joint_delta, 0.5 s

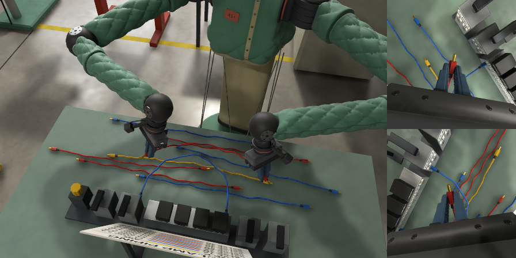R joints 80 34 -80 105 -112 99 -79, 797 -94 1071, 22 -15 -97, -56 -83 0, 12. L joints 95 55 -99 117 -104 91 -63, 718 291 1067, 15 21 -97, 81 -59 0, 12. Torso joints 754. Base. Camera 1284 293 1991, -55 -25 -79, -41 91 0

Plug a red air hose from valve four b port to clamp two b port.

R475457470459467409299488 L462476472467440406321488 T502 B500500500
